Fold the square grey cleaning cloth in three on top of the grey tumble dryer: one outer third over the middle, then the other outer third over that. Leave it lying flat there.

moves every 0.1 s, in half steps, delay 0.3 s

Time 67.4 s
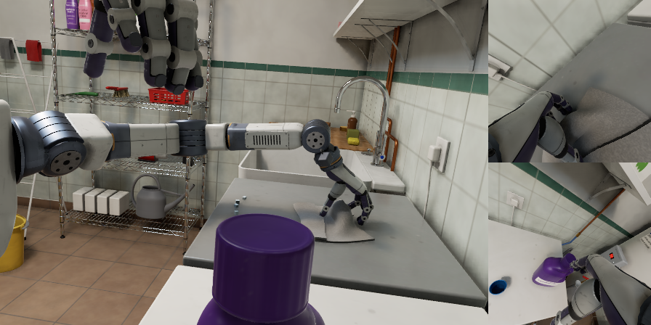C514 R481503329500600500577500436096t515488623i521606624m504606625r487607622l472604602e399494306 L574590483497600508401496513079t506507624i521413625m504413625r490462606l472401605e471548498

L512502494499514498500
L514502495499512496500
L513502497501512496500
L511502498500512498500
L509500498499510498500
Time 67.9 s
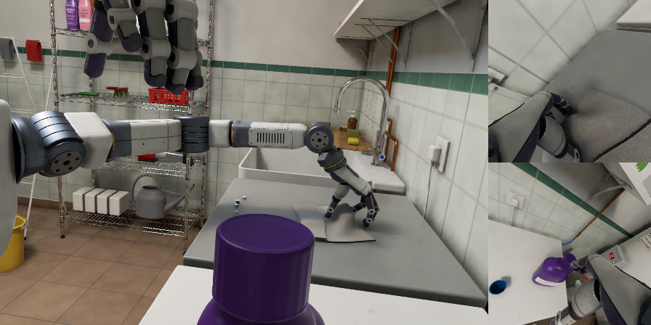C514 R481503329500600500577500436096t515488623i521606624m504606625r487607622l472604602e399494306 L577590481500600507403498523079t506507624i521413625m504413625r490462606l472401605e473545496

L506502499499506498500
L506500499500504498500
hold
L500500500
hold
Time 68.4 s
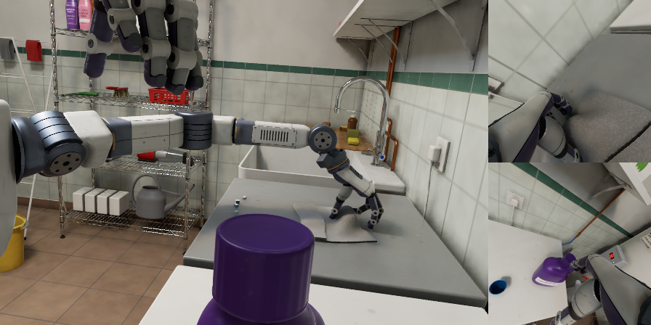C514 R481503330500600500577500436096t515488623i521606624m504606625r487607622l472604602e399494306 L580591481502600507405500531079t506507624i521413625m504413625r490462606l472401605e475542495

hold
hold
Lm499507500r500502496
Lm498504502
Lm499504502r501502497
Lm499504501
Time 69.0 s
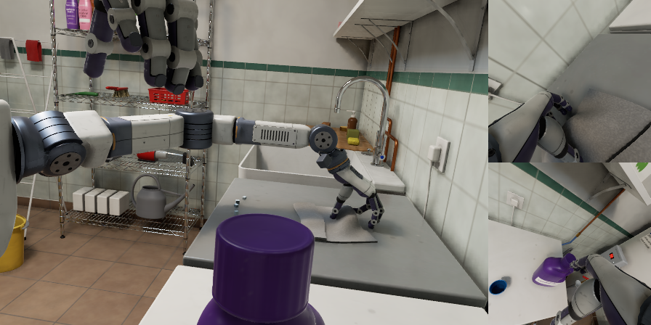C514 R481503329500600500577500436096t515488623i521606624m504606625r487607622l472604602e399494306 L580591481502600507405500531079t506507624i521413625m504413625r490462606l472401605e475542495

Lm500504501
Lm500504501
Lm500504501
Lm500505501
Lm500506500
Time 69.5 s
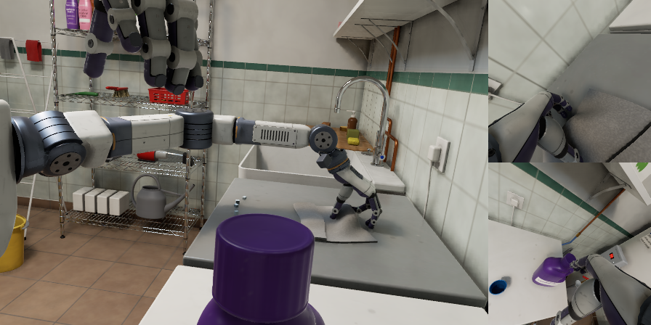C514 R481503329500600500577500436096t515488623i521606624m504606625r487607622l472604602e399494306 L580591481502600507405500531075t506507624i521413625m503421628r491464602l472401605e475542495

Lm501506500
Lm501507499
Lm500507499
Lm500507499
Lm500507499
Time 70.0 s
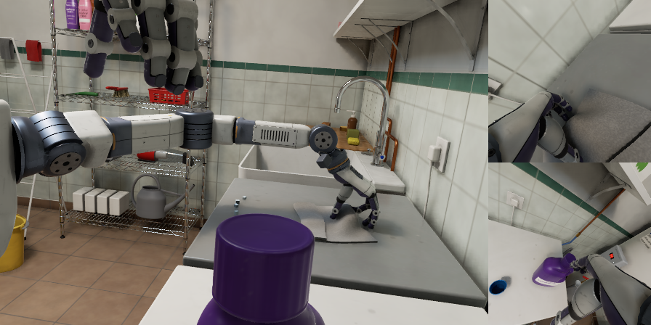C514 R481503329500600500577500436096t515488623i521606624m504606625r487607622l472604602e399494306 L580591481502600507405500531071t506507624i521413625m503430629r491464602l472401605e475542495

Lm501507499
Lm501507498
Lm500506498
Lm500503499
L500500502498502501500
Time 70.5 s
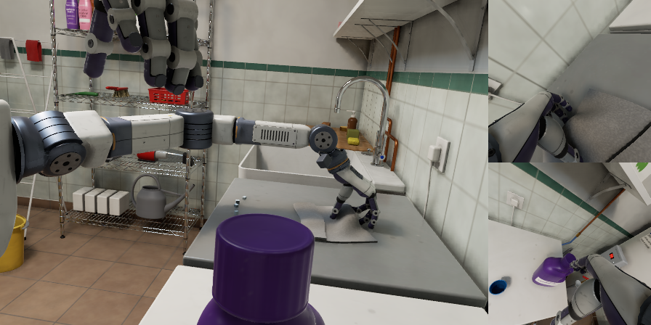C514 R481503329500600500577500436096t515488623i521606624m504606625r487607622l472604602e399494306 L580591481502600507405500531065t506507624i521413625m504441627r491464602l472401605e475542495

L497500503493504503500
L495502505490508506500
L492502508488510507500
L492502508488512509500
L494500509488510507500
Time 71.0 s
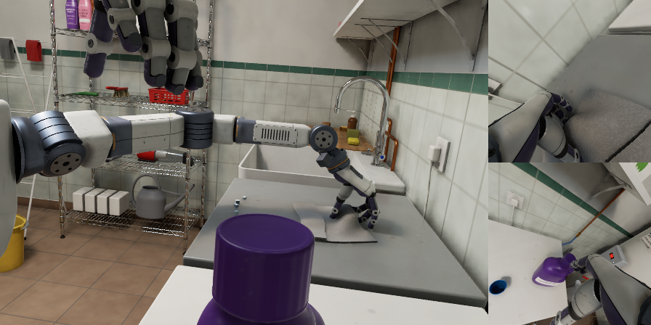C514 R481503329500600500577500436096t515488623i521606624m504606625r487607622l472604602e399494306 L579591481501600504406500533063t506507624i521413625m504445625r491464602l472401605e475541494

L497498505491508504500
hold
hold
hold
hold
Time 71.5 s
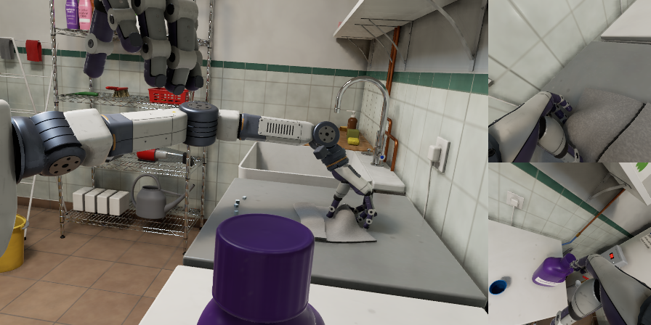C514 R481503329500600500577500436096t515488623i521606624m504606625r487607622l472604602e399494306 L577591483495600495409498541063t506507623i521413625m504445625r491464602l472401605e478538492

L500504500
L498506500
hold
hold
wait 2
Lr500505494
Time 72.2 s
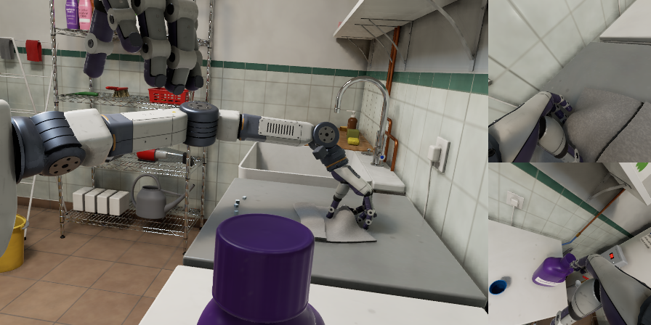C514 R481503329500600500577500436096t515488623i521606624m504606625r487607622l472604602e399494306 L577592483495600495409498541063t506507623i521413625m504445625r491464602l472401605e477538492

hold
Lr500505494
Lr501504494
Lr501504494
Lr501504493
Lr500503494
hold
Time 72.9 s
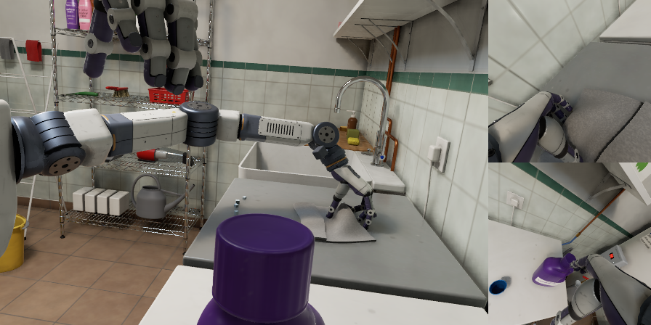C514 R481503329500600500577500436096t515488623i521606624m504606625r487607622l472604602e399494306 L577592483495600495409498541063t506507623i521413625m504445625r491471593l472401605e477538492

Lr500500497
Lr500500497
hold
Lr500499497
hold
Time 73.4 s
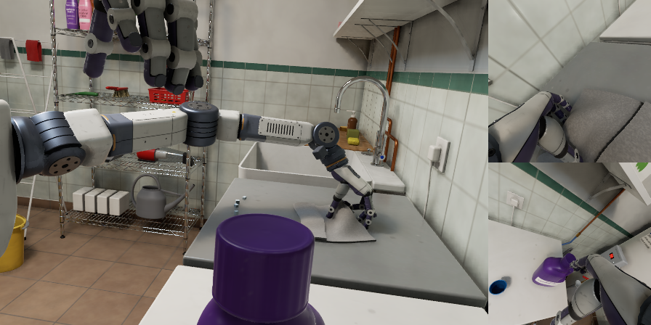C514 R481503329500600500577500436096t515488623i521606624m504606625r487607622l472604602e399494306 L577592483495600495409498541063t506507623i521413625m504445625r492474584l472401605e477538492

Lr500499498
Lr500499497
Lr500498499
Lr500502494
Lr500502494
hold
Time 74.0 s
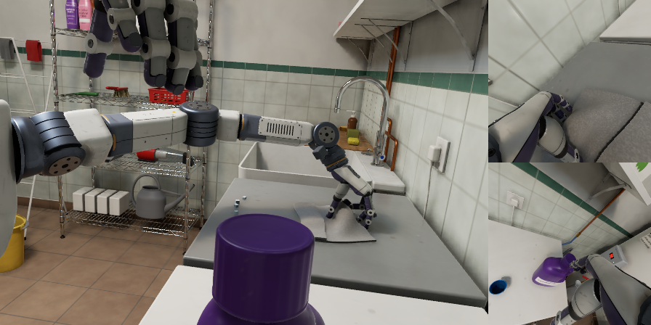C514 R481503329500600500577500436096t515488623i521606624m504606625r487607622l472604602e399494306 L577592483495600495409498541063t506507623i521413625m504445625r492472579l472401605e477538492

Lr500499497
Lr500499498
Lr500499498
Lr500499498
Lr500499498
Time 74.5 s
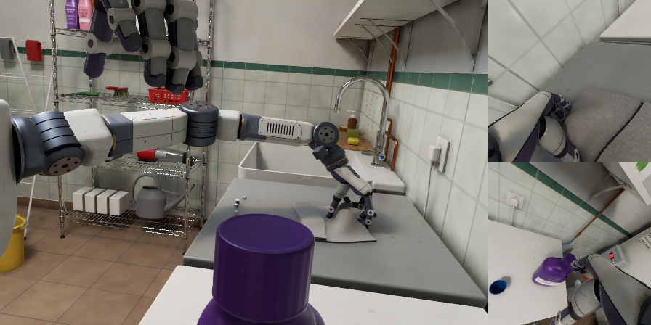C514 R481503329500600500577500436096t515488623i521606624m504606625r487607622l472604602e399494306 L577592483495600495409498541063t506507623i521413625m504445625r492473572l472401605e477538492

Lr500499498
Lr500499498
Lr500499498
Lr500499498
Lr500499498
Lr500498498
hold
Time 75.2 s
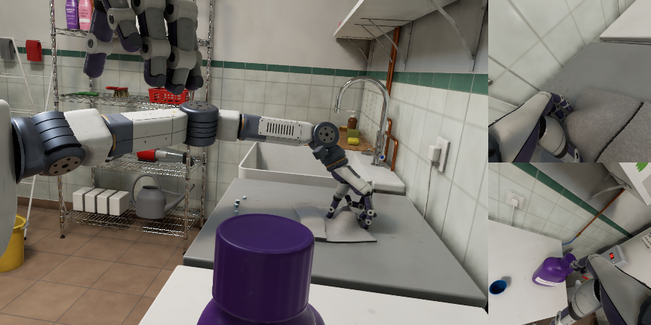C514 R481503329500600500577500436096t515488623i521606624m504606625r487607622l472604602e399494306 L577592483495600495409498541063t506507623i521413625m504445625r492471568l472401605e477538492

Lr499498498
L502500500
L502496500r500498498
L500494500502498500500r500498498
L500494500501494502500
L500494498501492502500r500498498
L502492499503490503500
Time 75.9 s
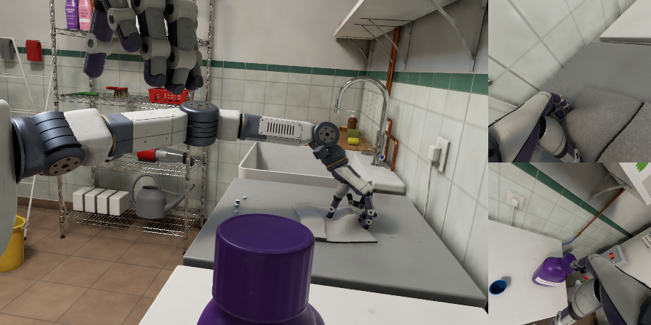C514 R481503329500600500577500436096t515488623i521606624m504606625r487607622l472604602e399494306 L577591483495600495409498541063t506507623i521413625m504445625r491467563l472401605e478538492

L500492498503488503500r500498498
L500490498505486505500r499498498
L501490496505484505500
L503488497505484505500r500498499
L503490497505484503500r500499499e503498497
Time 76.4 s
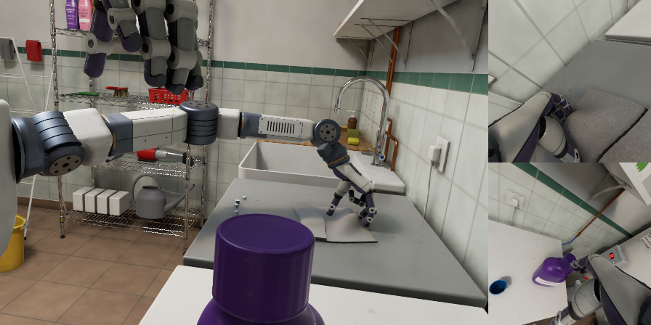C514 R481503329500600500577500436096t515488623i521606624m504606625r487607622l472604602e399494306 L577589482493600497406494533063t506507624i521413625m504445625r491464560l472401605e477537492

L502490499505484503500
L502490499505484503500
L502488499503486505500
L500492498503488505500
L500494498503490503500
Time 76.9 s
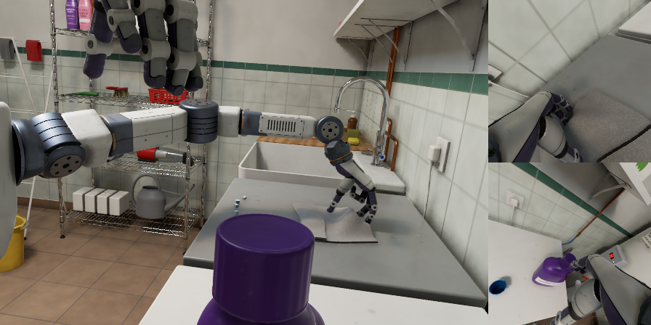C514 R481503329500600500577500436096t515488623i521606624m504606625r487607622l472604602e399494307 L578587482489599500402489518063t506507624i521413625m504445625r490462559l472401605e478535491

L500496498503492503500
hold
L500500500
hold
hold
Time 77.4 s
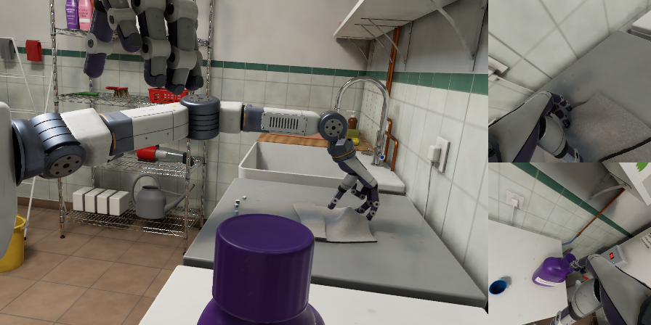C514 R481503329500600500577500436096t515488623i521606624m504606625r487607622l472604602e399494307 L578585482486599501401486509063t506507624i521413625m504445625r490462559l472401605e479533489

Li499496500m501508495
hold
Li500496500m500508495
Li500497500m500505496
hold
Li500498500m500503497
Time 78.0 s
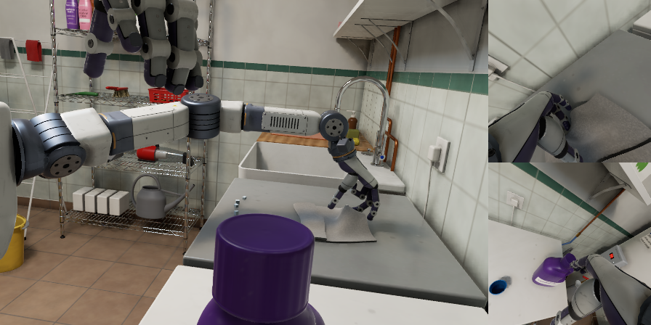C514 R481503329500600500577500436096t515488623i521606624m504606625r487607622l472604602e399494307 L578585482486599501401486509061t506507624i521409625m505453620r490462559l472401605e479533489

Li500498500m500502497
hold
Li500498500m500501497
Lm500501497
Li500498500m500501497
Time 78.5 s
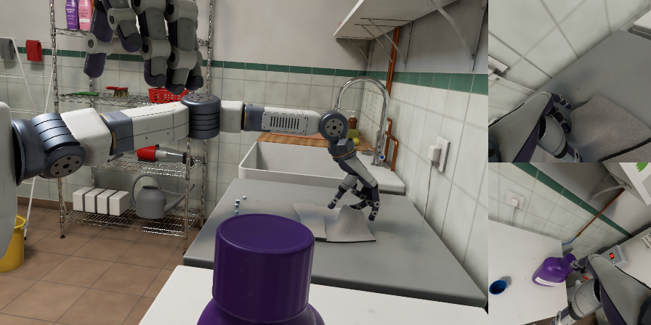C514 R481503329500600500577500436096t515488623i521606624m504606625r487607622l472604602e399494307 L578585482486599501401486509060t506507624i521406625m505458615r490462559l472401605e479533489

Lm500502497
Li500498500m500502497
Lm500501497
Li500498500m500501497
hold
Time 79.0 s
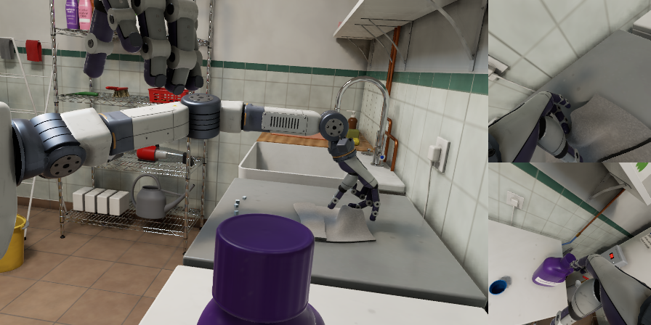C514 R481503329500600500577500436096t515488623i521606624m504606625r487607622l472604602e399494307 L578585482486599501401486509060t506507624i521403625m505460610r490462559l472401605e479533489

hold
hold
hold
hold
hold
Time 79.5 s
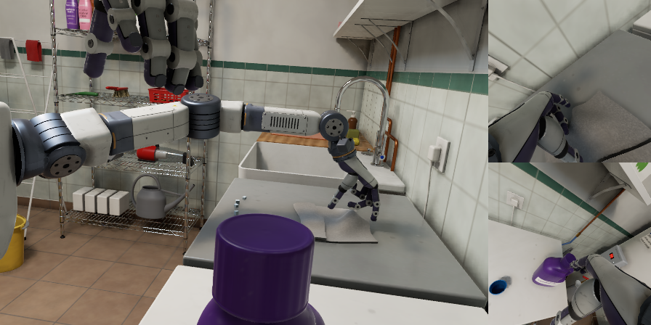C514 R481503329500600500577500436096t515488623i521606624m504606625r487607622l472604602e399494307 L578585482486599501401486509061t506507624i521401625m505461607r490462559l472401605e479533489

hold
hold
L501498502499492498500t508495501i500503500m500487509r500503513l500502501
L503496505499486496500t509505499i500493499m499444519r499486549l500494497
L504496507497480495500t507507499m499437516r497440561
L504496509497476495500m499458504r498427542
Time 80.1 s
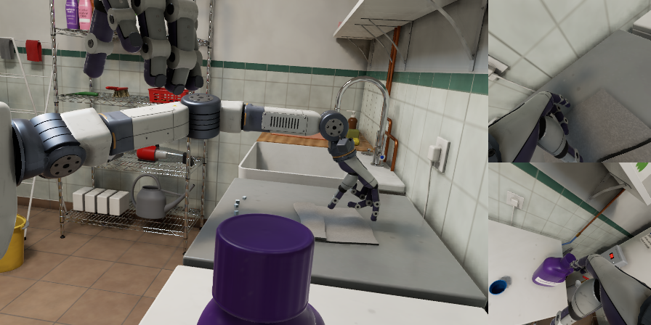C514 R481503329500600500577500436096t515488623i521606624m504606625r487607622l472604602e399494307 L578585482486599501401486508061t506507624i521401625m505461608r490463559l472401605e479533489

L504498511497474493500m500481498r499454511
L506500510497472493500r500483498
L507500512497468493500r500494498
L507498512497466493500r500495499
L505500514498466491500
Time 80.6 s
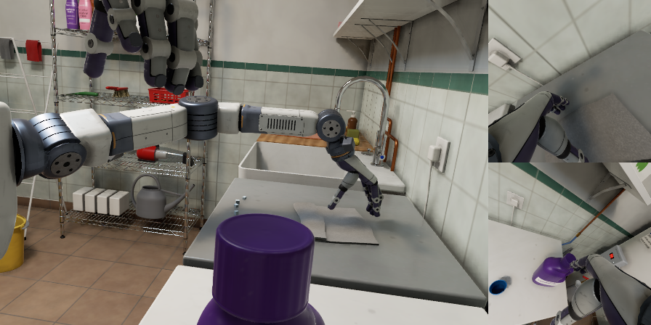C514 R481503329500600500577500436096t515488623i521606624m504606625r487607622l472604602e399494307 L579584484491600497401491489096t515512623i521394624m504396625r488399623l472396603e477535492

L505502514496464491500
L507502514496464491500
L507504514497464493500
L507506514497464493500
L507506512498462491500
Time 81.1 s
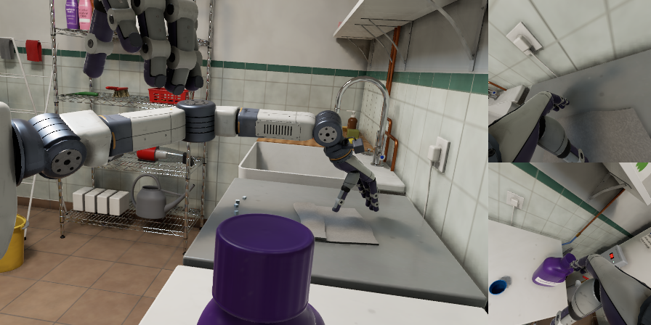C514 R481503330500600500577500436096t515488623i521606624m504606625r487607622l472604602e399494307 L581584487500600492409497459096t515512623i521394624m504394625r488393621l472396603e476537493

L506506512496464491500
L506508512496466493500
L506508510497468493500
L506506508497470493500
L504506507497472493500
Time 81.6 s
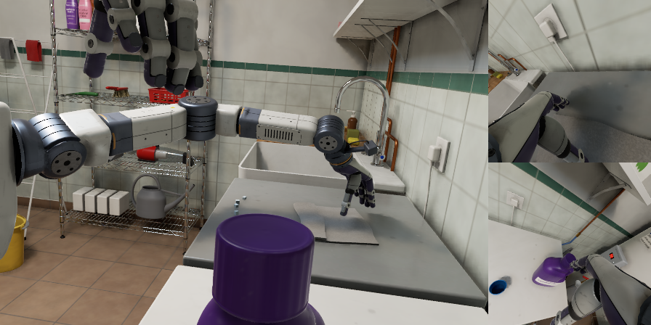C514 R481503329500600500577500436096t515488623i521606624m504606625r487607622l472604602e399494307 L583585490510599491426501432096t515512623i521394624m504394625r488393621l472396603e478534491

L506508510497474493500
L504508509499478496500
L504506507499482496500
hold
hold
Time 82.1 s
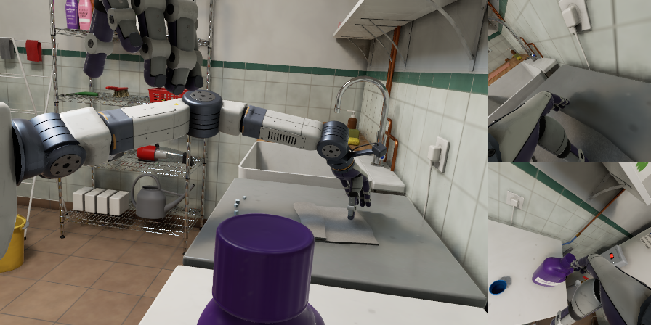C514 R481503329500600500577500436096t515488623i521606624m504606625r487607622l472604602e399494307 L585587493518598492446503416096t515512623i521394624m504394625r488393621l472396603e481530487

hold
L498502500500500500500
L498506500
L498508500499498498500
L498508500
L498510500499498498500
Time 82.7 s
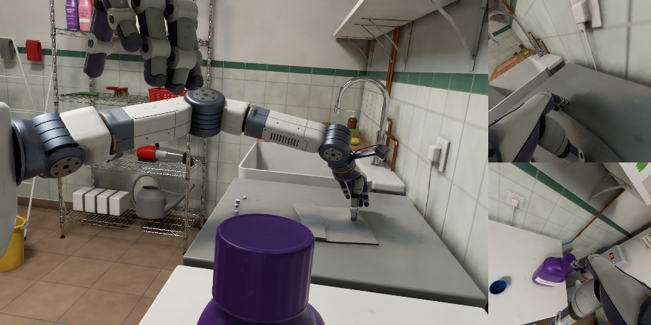C514 R481503329500600500577500436096t515488623i521606624m504606625r487607622l472604602e399494307 L585588493520598493451503413096t515512623i521394624m504394625r488393621l472396603e481530486

L498512500499498498500
L498510500
L498506501
L498504501500500498500
hold
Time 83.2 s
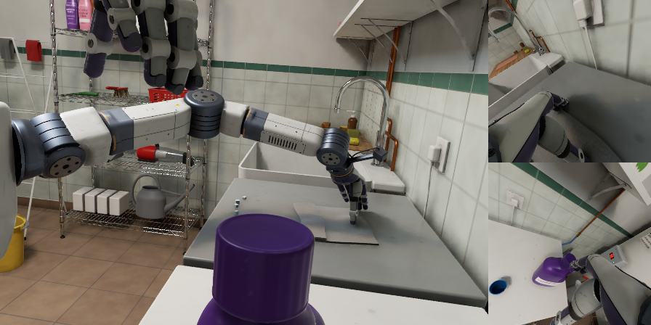C514 R481503329500600500577500436096t515488623i521606624m504606625r487607622l472604602e399494307 L585591493522597492453503412096t515512623i521394624m504394625r488393621l472396603e480532487

L500502500
Lt499500500
hold
L500502498t499495501i500505501m500505500r500505500l500504502
L499502496
L497502493t499495501i500506501m500505500r500505500l500504502
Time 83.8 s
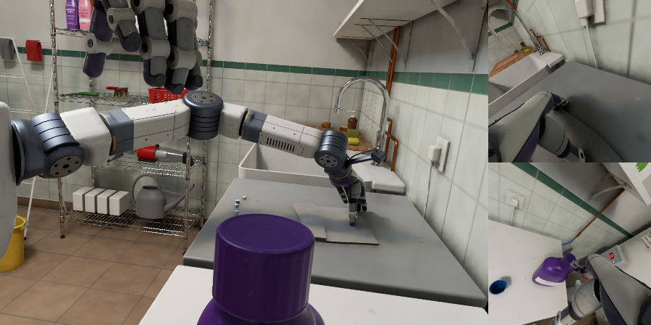C514 R481503329500600500577500436096t515488623i521606624m504606625r487607622l472604602e399494307 L585591493523597492453504412096t516512623i521394624m504394625r488393621l472396603e480532488

L496502493t500495501i500501500m500501500r500507500l500502501
L496502493t500491502i500503501m500501500
Lt500488502i500505501m500502500r500505500
Ll499500500
hold
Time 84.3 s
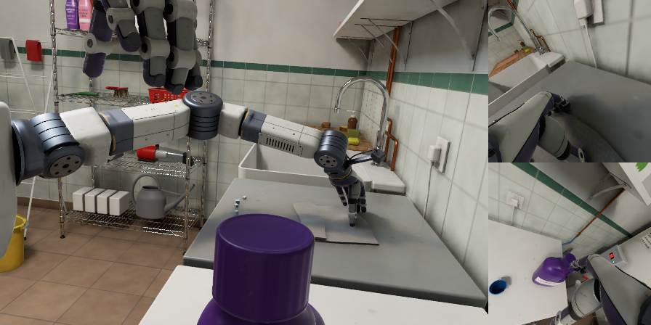C514 R481503329500600500577500436096t515488623i521606624m504606625r487607622l472604602e399494307 L584591492523597492453504412092t516507624i521401625m504399625r488402621l473404607e479532489

Lt499495500i500501500m500502500r499501500
Ll500499500
Lt499497500r500502500
Lt499499500r500502500l500501500
Lm500501500r500502500
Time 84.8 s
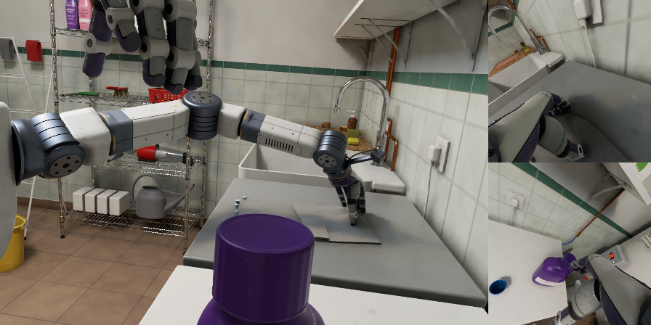C514 R481503329500600500577500436096t515488623i521606624m504606625r487607622l472604602e399494307 L584591491523597492453504412079t516498626i521406626m504402625r487405621l472406607e479533489

L500504498t499496500i500502500
L497504495m500502500
L496504491t499495500i500502500r500501500
L496504493i500502500m500502500r500502500l500501501
L499504496t499497500i500502500m500502500r500503500l500502501
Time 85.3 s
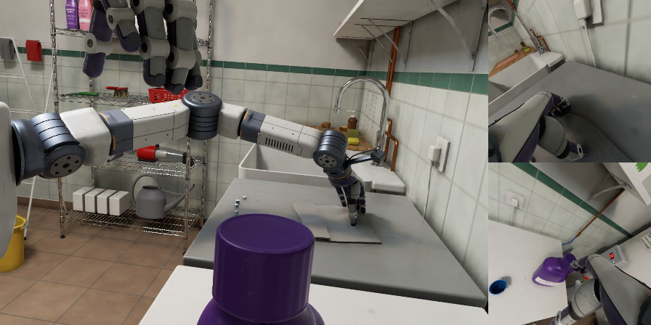C514 R481503329500600500577500436096t515488623i521606624m504606625r487607622l472604602e399494307 L583591491523597492453504412075t516496625i521408626m504403625r487407621l472407607e479533489

Lt500498499i500503499m500503500r500503500
Lt499497499r500503500l500502501
Lt500496500i500503500m500503500r500504500l500503501
Lt500495500i500504500m500505500r500506500l500505501
Lt500497500i500503500l500505500
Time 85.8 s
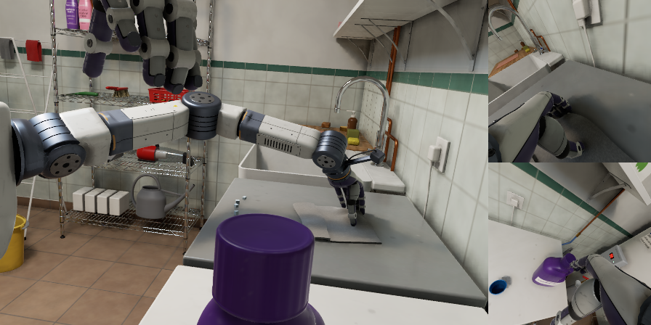C514 R481503329500600500577500436096t515488623i521606624m504606625r487607622l472604602e399494307 L583591489523597492453504412067t516491625i521412626m504407625r487410621l472409608e479533489

Lt499499500r500504500l500503500
Lt499499500i500501500m500502500r500504500l500503500
Lt499500500
hold
Ll500501500
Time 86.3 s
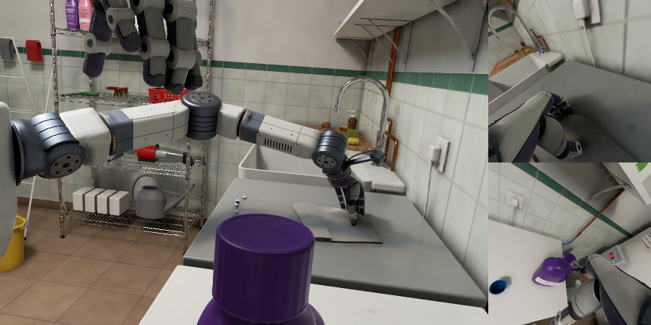C514 R481503329500600500577500436096t515488623i521606624m504606625r487607622l472604602e399494307 L583591489523597492453504412060t516489625i521415626m504412625r488417621l472415609e479533489

L500504500r500501500
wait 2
Lm500505500
Lm499510501
Lm499510502
Lm500510501
Lm500512499
Lm500511499
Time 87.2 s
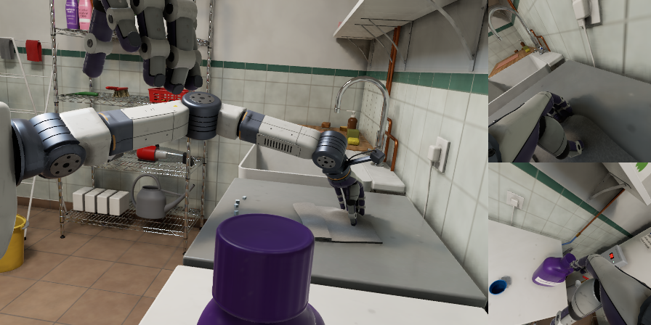C514 R481503329500600500577500436096t515488623i521606624m504606625r487607622l472604602e399494307 L583591489523597492453504412055t516489625i521416626m504422626r488419621l472417609e479533489

Lm500507499
hold
hold
hold
Lm500506500
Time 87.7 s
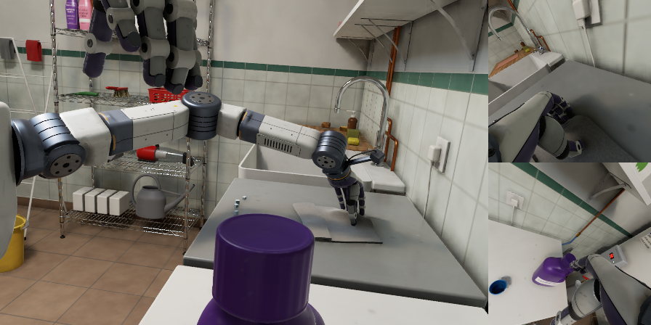C514 R481503329500600500577500436096t515488623i521606624m504606625r487607622l472604602e399494307 L583591489523597492453504412048t516489625i521416626m504435626r488419621l472417609e479533489

Lm500510499
Lm500510498
Lm500507498
Lr500501501
hold
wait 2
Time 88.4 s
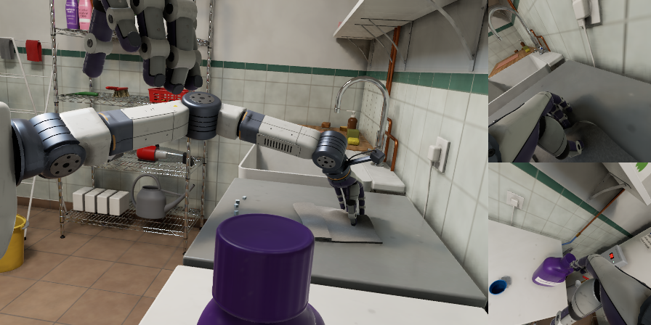C514 R481503329500600500577500436096t515488623i521606624m504606625r487607622l472604602e399494307 L583591489523597492453504412042t516489625i521416626m504447624r488420622l472417609e479533489

hold
L501504502501500506500
L502506500501500513500
L504506501502500517500
L504506499502500519500
L504506501502500517500
L504506501501502515500
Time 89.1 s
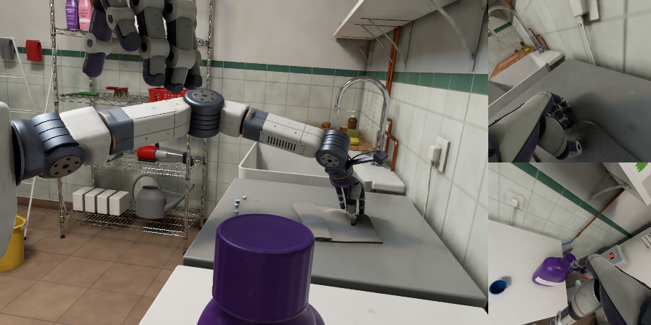C514 R481503329500600500577500436096t515488623i521606624m504606625r487607622l472604602e399494307 L583591490516598493453501412042t516489625i521416626m504448624r488420622l472417609e482530485

L502504500
L500504500501500504500
L500504500
hold
hold
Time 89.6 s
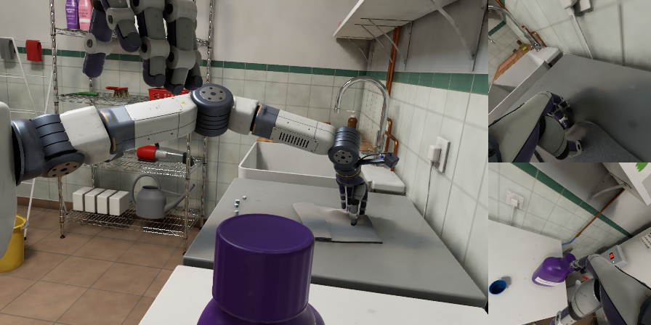C514 R481503329500600500577500436096t515488623i521606624m504606625r487607622l472604602e399494307 L583591490506600494452497412042t516489625i521416626m504448624r488420622l472417609e486528478

Li500513500
Li502507502
Li502507502
Li501507501
Li500509500
Li500508500
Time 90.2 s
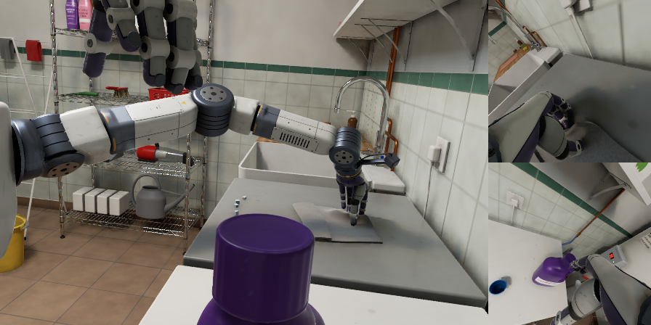C514 R481503329500600500577500436096t515488623i521606624m504606625r487607622l472604602e399494307 L583591490506600494453497412038t516489625i522424627m504448624r488420622l472417609e486528478

Li500508500
Li499508500
Li499510499
hold
hold
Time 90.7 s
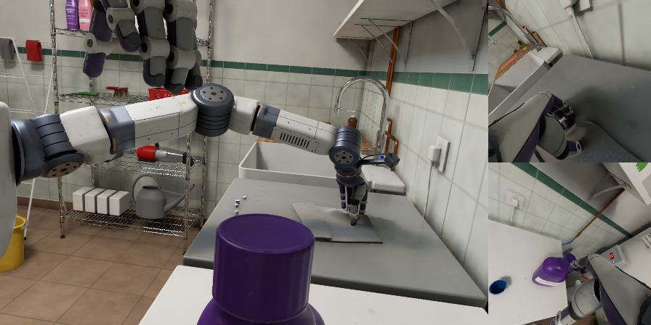C514 R481503329500600500577500436096t515488623i521606624m504606625r487607622l472604602e399494307 L583591490506600494453498412033t516489625i522435628m504448624r488420622l472417609e486528478

L502502500496500501500i500502499
L502502500494500501500
L501500502492500500500
L500500500492500500500
hold
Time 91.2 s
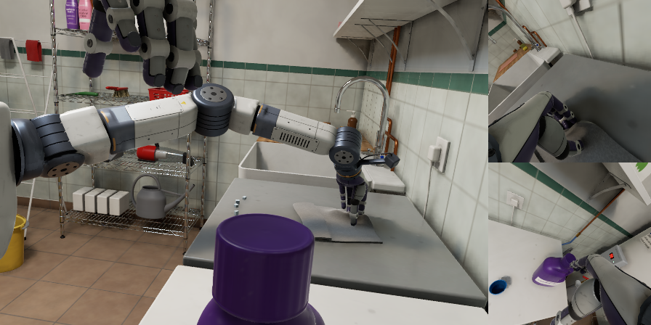C514 R481503329500600500577500436096t515488623i521606624m504606625r487607622l472604602e399494307 L583591490505600493453496412028t515489625i521445627m504448624r488420622l472417609e486528478

hold
L502502500
hold
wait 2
Lt501490500i499506498
Li499503498
